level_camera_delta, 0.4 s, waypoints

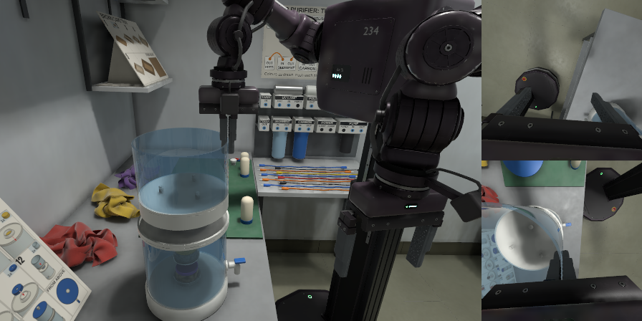R -21 182 538, 1 100 0, 99 -1 11, 3. L 211 275 318, 0 100 1, -98 0 -19, 110. Base. Camera 1322, 1 36 93, 100 -3 0

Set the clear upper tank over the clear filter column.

R499524500500500501497 L500499501500500500500 B500500500
